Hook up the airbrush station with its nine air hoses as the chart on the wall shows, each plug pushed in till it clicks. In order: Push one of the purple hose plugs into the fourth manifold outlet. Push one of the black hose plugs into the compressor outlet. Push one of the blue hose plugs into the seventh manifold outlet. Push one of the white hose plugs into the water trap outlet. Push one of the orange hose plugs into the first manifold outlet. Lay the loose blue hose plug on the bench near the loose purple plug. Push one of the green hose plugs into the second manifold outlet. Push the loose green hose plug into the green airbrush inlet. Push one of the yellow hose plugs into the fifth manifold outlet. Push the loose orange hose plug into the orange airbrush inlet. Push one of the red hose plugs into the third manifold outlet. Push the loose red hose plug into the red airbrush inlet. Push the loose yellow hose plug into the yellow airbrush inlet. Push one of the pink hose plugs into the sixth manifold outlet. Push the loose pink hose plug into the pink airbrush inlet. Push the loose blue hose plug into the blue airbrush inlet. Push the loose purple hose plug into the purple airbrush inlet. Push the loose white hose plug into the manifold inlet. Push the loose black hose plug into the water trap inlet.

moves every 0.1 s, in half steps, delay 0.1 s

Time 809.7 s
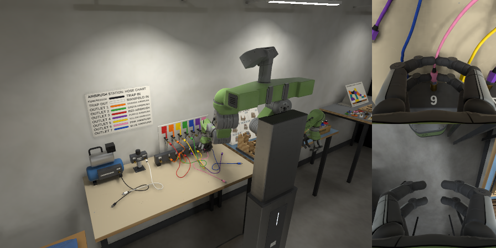C523 R712699590500600499458502591025t518479631i518521630m482521631r482479631e644664568 L534736655500600498413500451000t518508630i518495630m482489629r482512630e543654581

hold
L500498496
hold
hold
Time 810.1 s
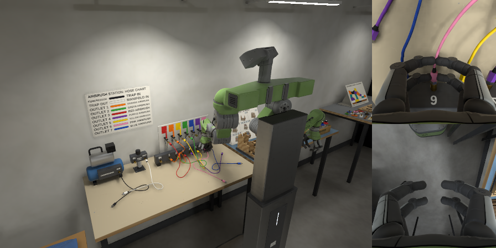C523 R712699590500600499458502591025t518479631i518521630m482521631r482479631e644664568 L534736655501600498413500451000t518508630i518495630m482489629r482512630e543654581

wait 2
Lt500487491i500520484m500519488r500481487
Lt500499496i500503494m500506496r500494495
Lt500510500i500488499m500494501r500506500
L502498496t500512501i500484500m500491502r500509501
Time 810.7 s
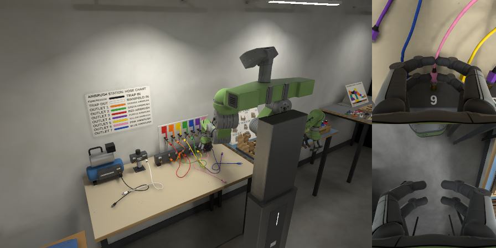C523 R712699590500600499458502591025t518479631i518521630m482521631r482479631e644664568 L534736655500600498413500451000t518510629i518495630m482488629r482512629e543654581

Lt500512502i500483501m500490502r500509501
Lt500506501i500491501m500493502r500506501
L498498498t500501501i500497501m500498501r500502501
Lt500499500i500501500
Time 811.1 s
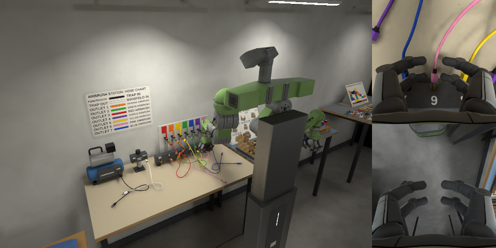C523 R712699590500600499458501591025t518479631i518521630m482521631r482479631e644664568 L535736655500600499413500451027t518522631i518478630m482479631r482521630e543654581

Lm500501500r500499500
Li500501500
hold
L498498498
L500494498
L500490496
L504480490
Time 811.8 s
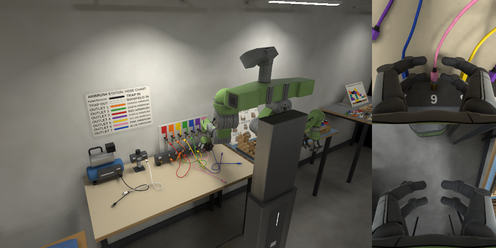C523 R712699590500600499458501591025t518479631i518521630m482521631r482479631e644664568 L534735655500600499413500451025t518521631i518479631m482479631r482521630e543654581

L508466482
L517458466500508500500
L525454452500520500500
L527442445500540498500
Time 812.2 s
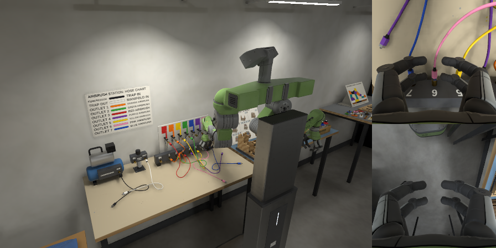C523 R712699590500600498458502591025t518479631i518521630m482521631r482479631e644664568 L537728651500600499411500455025t518521631i518479631m482479631r482521630e544655575

L525428444498560498500
L517408452498574500500
L509392462498580500500
L507398462496582500500
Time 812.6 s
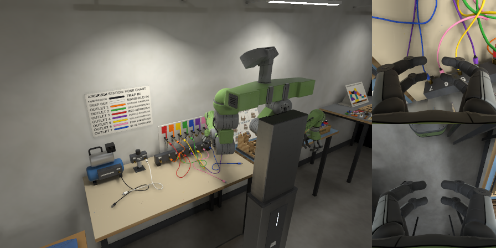C523 R712699590500600499458501591025t518479631i518521630m482521631r482479631e644664568 L542711640500600500400500499025t518521631i518479631m482479631r482521630e547656563

L509420452496584500500
L515460432496584500500
L520506410498584500500
L522538396498584500500
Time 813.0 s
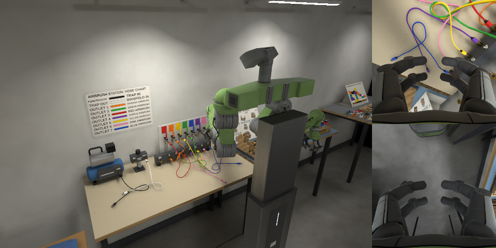C523 R712699590500600498458502591025t518479631i518521630m482521631r482479631e644664568 L544698629499600500418499557025t518521631i518479631m482479631r482521630e548652555

L522554390498584500500
L522562392496584500500
L522568394496584500500
L522568394498584500500
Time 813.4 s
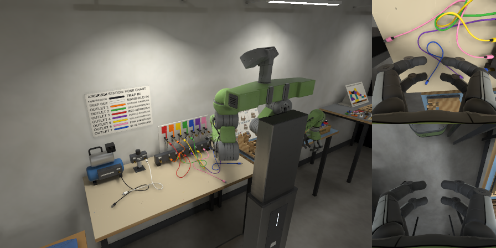C523 R712699590500600499458501591025t518479631i518521630m482521631r482479631e644664568 L549709606498600501467499594025t518521631i518479631m482479631r482521630e550663533

L520568392498584500500
L522564392498584500500
L522562394498582500500
L520562408498570500500
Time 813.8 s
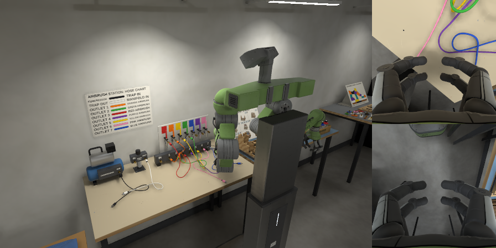C523 R712699590500600499458501591025t518479631i518521630m482521631r482479631e644664568 L554723583498600501529499596025t518521631i518479631m482479631r482521630e549673510

L515562424498558500500
L509548454498538498500
L504534478500518498500
L502518494
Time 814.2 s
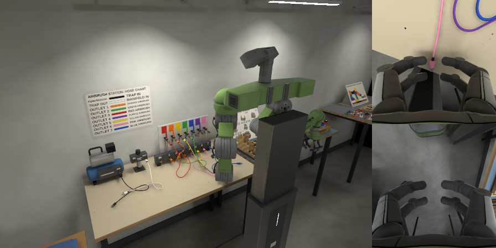C523 R712699589500600499458501591025t518479631i518521630m482521631r482479631e644664568 L557735570499600501561500579025t518521631i518479631m482479631r482521630e547675494

L500506498500500500500
Le502514504
hold
hold
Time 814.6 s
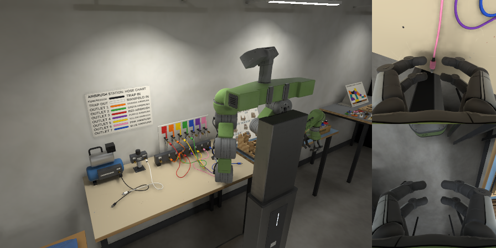C523 R712699590500600499458501591025t518479631i518521630m482521631r482479631e644664568 L557736569499600501562500578025t518521631i518479631m482479631r482521630e546676493

L498508500
L496520500500498500500
L494532500500496500500
L494538500500496500500
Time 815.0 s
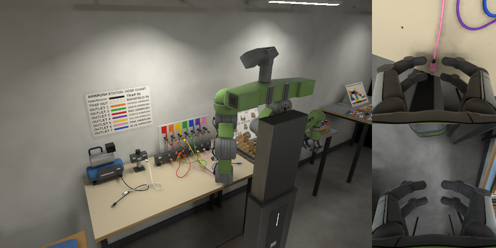C523 R712699590500600499458501591025t518479631i518521630m482521631r482479631e644664568 L557739569499600501561500579025t518521631i518479631m482479631r482521630e546677493

L496534500
L498530498t500498500i500503500m500503500r500497500
L500522498t500495500i500505500m500505500r500495500
L500512500i500505500m500505500
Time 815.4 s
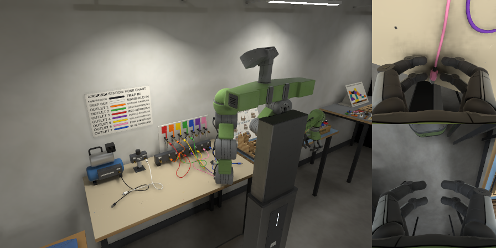C523 R712699590500600499458501591025t518479631i518521630m482521631r482479631e644664568 L556747569499600501560500580023t518520631i518481631m482481631r482519630e547679493

Lt500496500i500505500m500505500r500495500
Lt500497500i500505500m500505500r500495500
Li500505500m500505500r500495500
Lt500497500i500505500m500500499r500501500
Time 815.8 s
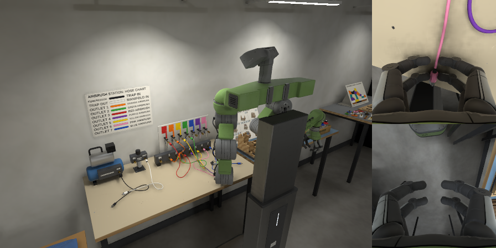C523 R712699590500600499458501591025t518479631i518521630m482521631r482479631e644664568 L557747569499600501560500580012t518515631i518487631m482486631r482514631e547679493

Lt500496500i500505500m500500499r500501500
Lt500496500i500505500
Lt500496500i500505500
Lt500496500i500505500
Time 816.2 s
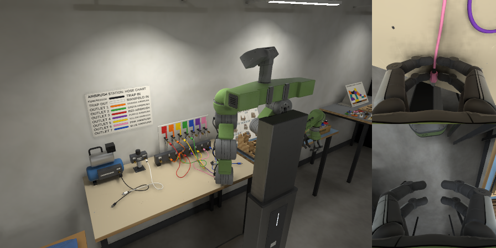C523 R712699590500600499458501591025t518479631i518521630m482521631r482479631e644664568 L557747569499600501560500580003t518511631i518492631m482485630r482515631e547679493

Lt500496500i500505500
Lt500496499i500506499
L500500500t500497497i500506496m500505498r500495497
L500498500t500490493i500516489m500515492r500484491
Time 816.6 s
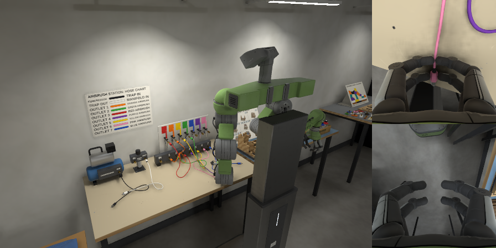C523 R712699590500600499458501591025t518479631i518521630m482521631r482479631e644664568 L556747569499600501560500580000t518509632i518493632m482485630r482515631e547679493

L500492500t500484487i500524480m500524484r500475483
L498488500t500485489i500523482m500520487r500479487
L498480500t500485489m500521487
L500474500t500485489i500523482m500522486r500479486
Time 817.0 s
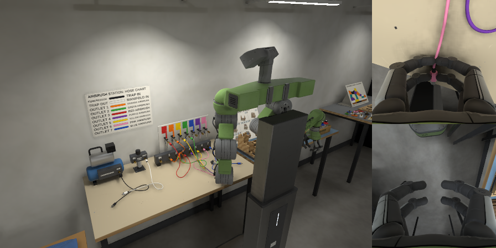C523 R712699590500600499458501591025t518479631i518521630m482521631r482479631e644664568 L556745569499600501560500580000t519509630i518495630m482488629r482512629e547679493

L500474500t500484488m500522485r500478485
L500478498i500524481m500523485r500477485
L500486500t500483488i500525480m500524484r500476484
Lt500483487i500525479m500524483r500476483
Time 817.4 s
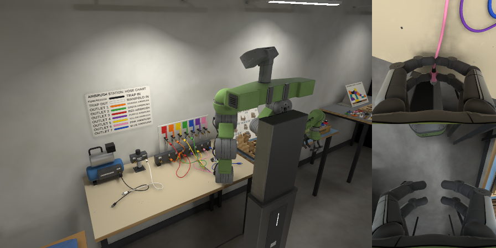C523 R712699590500600499458501591025t518479631i518521630m482521631r482479631e644664568 L557740569499600501560500580000t519508630i518495630m482488630r482512630e547678492

Lt500482487i500526479m500525482r500475482
hold
L500498502500498500500
L500486508500488500500
L498472518500474500500
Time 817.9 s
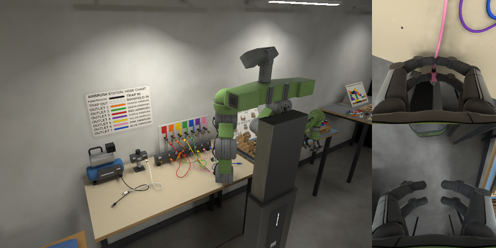C523 R712699590500600499458501591025t518479631i518521630m482521631r482479631e644664568 L557740570499600501559500581000t519508630i518495630m482488630r482512630e547678493

L497454534500452500500
L499438550500432500500e507496556
L499434564498420500500
L499438574498416500500
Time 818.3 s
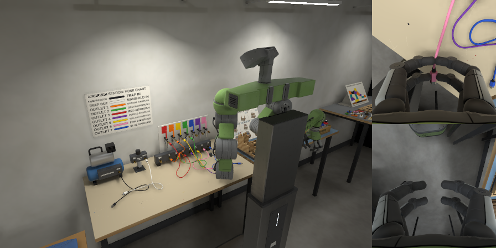C523 R712699590500600499458501591025t518479631i518521630m482521631r482479631e644664568 L556729578498600501522500597000t519508630i518495630m482488630r482512630e548677500

L498442582500416500500
L496446586500416500500
L496448586500414500500
L498446586502414500500
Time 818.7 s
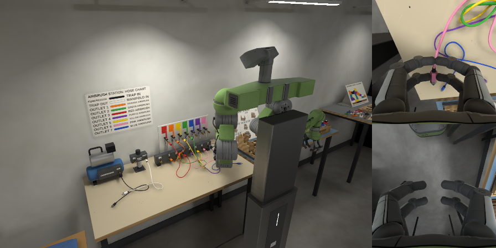C523 R712699590500600499458501591025t518479631i518521630m482521631r482479631e644664568 L556717596499600499460501592000t519508630i518495630m482488630r482512630e550671519

L498446584502414500500
L496446584500414500500
L498448586500416500500
L498452588502416500500
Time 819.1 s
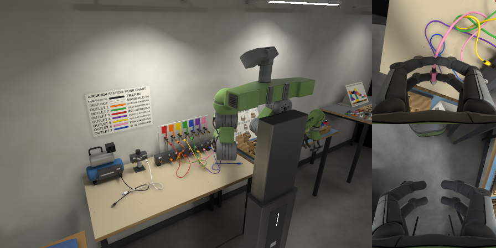C523 R712699590500600499458501591025t518479631i518521630m482521631r482479631e644664568 L556705615500600498413501550000t519508631i518495630m482488630r482512630e551661538

L496462588502414502500t500482486i500527478m500526482
L496470590502414502500
L496476594502418500500
L496484592504424500500t500481485m500526481r500474481
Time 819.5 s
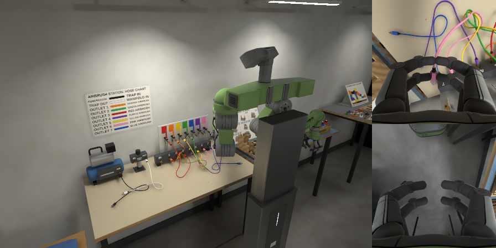C523 R712699590500600499458501591025t518479631i518521630m482521631r482479631e644664568 L555697638500600497402500481000t519508631i518495631m482488630r482512630e552646562

L490498582504442500500
L485512566504462500500
L481520552504480500500
L479524538
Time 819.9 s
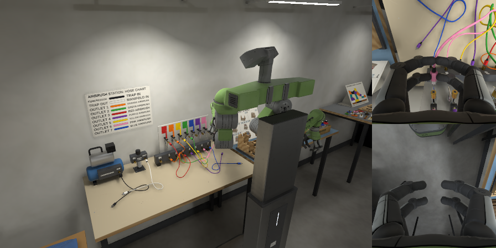C523 R712699590500600499458501591025t518479631i518521630m482521631r482479631e644664568 L553697652501600498412500452000t519508631i518495631m482488630r482512630e551641574

L484520524
L490512512502500500500
L496506504
hold
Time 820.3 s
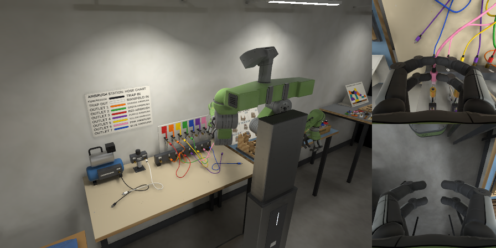C523 R712699590500600499458501591025t518479631i518521630m482521631r482479631e644664568 L550701657501600498413500450000t519508631i518495631m482488630r482512630e550640580

hold
hold
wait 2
L498498496
hold
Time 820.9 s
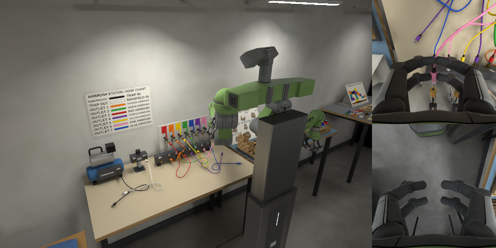C523 R712699590500600499458501591025t518479631i518521630m482521631r482479631e644664568 L550701658501600499413500451000t519508631i518495631m482488630r482512630e550641580

hold
L500498496
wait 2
L498496502
L496494506
L494494508
